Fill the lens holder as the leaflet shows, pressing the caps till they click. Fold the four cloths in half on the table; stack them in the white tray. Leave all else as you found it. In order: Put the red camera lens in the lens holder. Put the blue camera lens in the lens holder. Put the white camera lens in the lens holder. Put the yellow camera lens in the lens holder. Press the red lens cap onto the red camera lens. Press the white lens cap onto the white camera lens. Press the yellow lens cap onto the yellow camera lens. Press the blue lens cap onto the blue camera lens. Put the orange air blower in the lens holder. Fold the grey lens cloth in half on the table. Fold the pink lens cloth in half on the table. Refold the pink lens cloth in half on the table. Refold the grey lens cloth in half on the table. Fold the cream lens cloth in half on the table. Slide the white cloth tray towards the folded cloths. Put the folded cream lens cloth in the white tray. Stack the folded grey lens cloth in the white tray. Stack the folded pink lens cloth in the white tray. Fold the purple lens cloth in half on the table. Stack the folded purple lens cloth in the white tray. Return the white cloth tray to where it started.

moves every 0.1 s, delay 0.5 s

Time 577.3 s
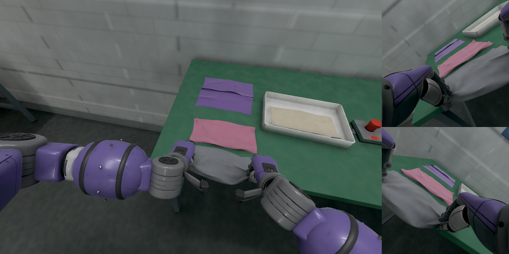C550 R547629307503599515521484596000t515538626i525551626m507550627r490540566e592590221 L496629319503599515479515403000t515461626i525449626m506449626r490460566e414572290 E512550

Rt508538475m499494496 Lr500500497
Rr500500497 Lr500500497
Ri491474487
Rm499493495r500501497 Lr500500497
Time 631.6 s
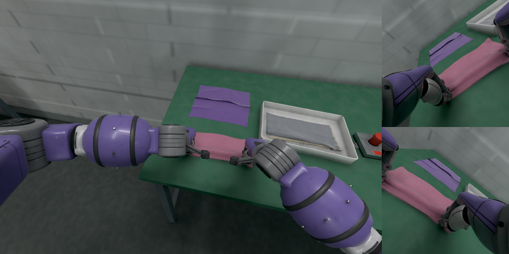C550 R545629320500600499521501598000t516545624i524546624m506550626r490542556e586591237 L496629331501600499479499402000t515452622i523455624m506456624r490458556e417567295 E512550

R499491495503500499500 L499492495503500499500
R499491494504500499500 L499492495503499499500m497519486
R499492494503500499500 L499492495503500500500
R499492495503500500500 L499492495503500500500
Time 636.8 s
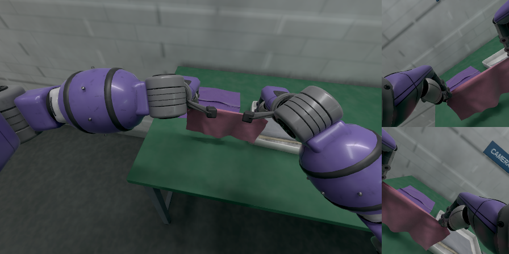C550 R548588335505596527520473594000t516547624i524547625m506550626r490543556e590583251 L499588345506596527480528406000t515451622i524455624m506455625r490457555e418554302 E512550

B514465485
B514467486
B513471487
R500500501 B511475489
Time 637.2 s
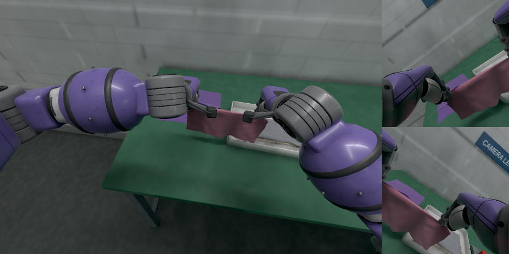C550 R548588335505596527520473594000t516547624i524547625m506550626r490543556e591583251 L499588345506596527480528406000t515451622i524455624m506455625r490457555e419554303 E512550

B509479491
B506483493
B504488495
hold
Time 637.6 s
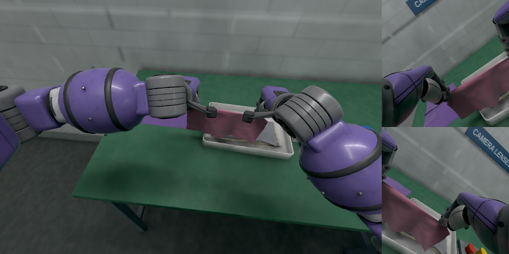C550 R548588335505596527520473594000t516546624i524547625m506550626r490543556e589583251 L499588345506596527480528406000t515451622i524455624m506455625r490457555e417554302 E512550

hold
hold
hold
hold
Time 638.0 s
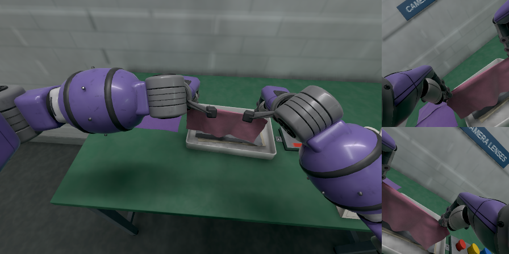C550 R548588335505596526520473594000t516546624i524547625m506550627r490543556e588583251 L499588345506596527480527406000t515451622i524455624m506455625r490457555e416554302 E512550

hold
hold
hold
R500500500 L500500500
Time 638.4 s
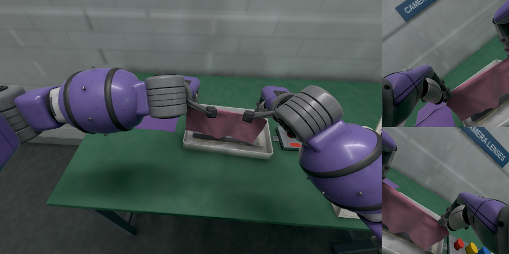C550 R548588335505596526520473594000t516546624i524547625m506550627r490543556e589583251 L499588345506596527480528406000t515451622i524455624m506455625r490457555e416554302 E512550

hold
hold
hold
hold
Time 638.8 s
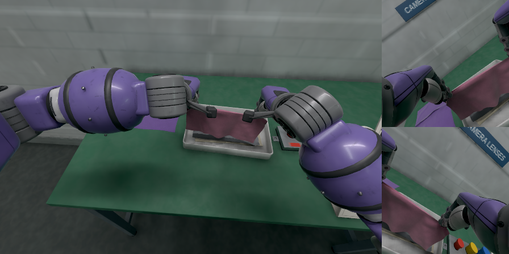C550 R548588335505596526520473594000t516546624i524547625m506550627r490543556e588583251 L499588345506596527480528406000t515451622i524455624m506455625r490457555e416554302 E512550

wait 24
R504500516 L505500516
R509501532501499500500 L509499531501499500500
R511500539 L511500538
R511499539501498500500 L511501537501499500500e517497509
R511498540 L511500537501498499500e519496509
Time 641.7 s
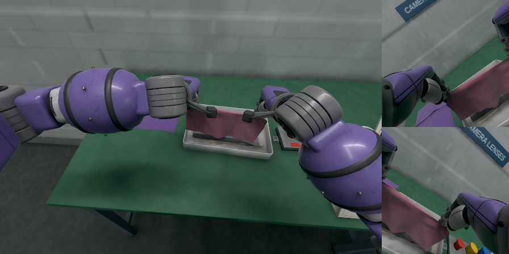C550 R548588335505596526520473594000t516546624i524547625m506550627r490543556e588583251 L499588345506596527480528406000t515451622i524455624m506455625r490457555e416554302 E512550

R511499541502499499500 L512500537e522496509
R511500540502499499500 L513500537501499500500
R511501539502499500500 L513500537501499500500
R512500539502498500500 L512500536502499499500
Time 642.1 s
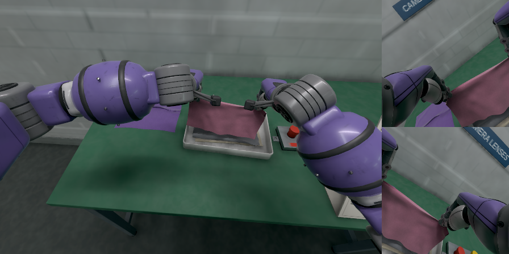C550 R551588347505596527519473594000t516546624i524547625m506550627r490543556e586580257 L503589357505596527481528406000t515451622i524455624m506455625r490457555e422554305 E512550

R512500539 L512500536502499499500
R512499540502499500500 L512499537
R510500536502499500500 L511500533501499500500e528492506
R507506522 L507507520
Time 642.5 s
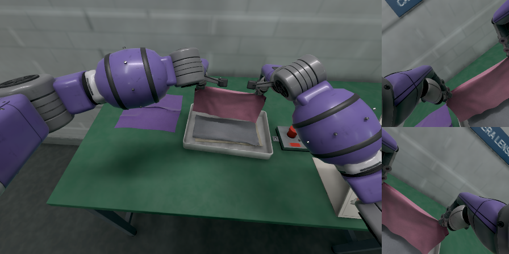C550 R556589365505596528517472594000t516546624i524547624m506550626r490543556e582575266 L508589374505596528483529406000t515451622i524455624m506455625r490457555e432552309 E512550

R502512507 L503513506
R499515499 L500516498
R499516497 L500515497
R500517498 L501516498
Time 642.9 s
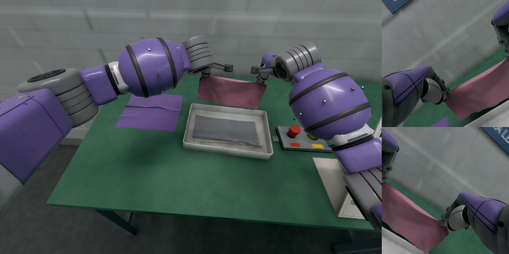C550 R561589381504595529515470594000t516546624i524547624m506550626r490543556e576567275 L513589389505595529485530406000t515451622i524455624m506455625r490457555e444550311 E512550

R500517497e503506495 L501517497
R499514492e505507492 L499514492
R498513485499500500500 L497513485499499500500
R497512483498500500500 L497511483498499500500
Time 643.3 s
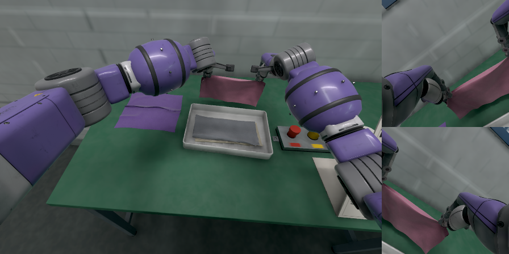C550 R562594385504595530515469594000t516546624i524547624m506550626r490543556e575569275 L514594392505595530485530406000t515451622i524455624m506455625r490457555e446553310 E512550

R498514483497500500500 L497513484497500500500
R499513484497500500500 L497513484497500501500
R498513483497500501500 L497512483497500501500
R497510483497500501500 L497511483497500501500e491502498
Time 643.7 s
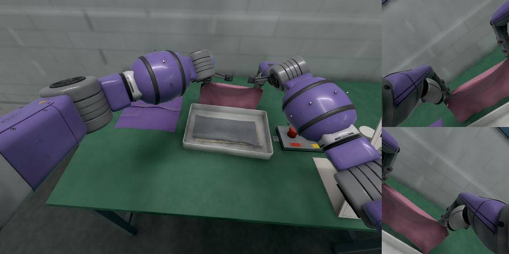C550 R562600382504595530515469594000t516546624i524547624m506550626r490543556e576572272 L514600389505595530485530406000t515451622i524455624m506455625r490457555e444556309 E512550

R498508483496500500500 L497508485496500500500
R498507483496500500500 L498507484495500500500
R498507484496500501500 L498506484495500501500
R498507484495500501500 L497506484496500501500
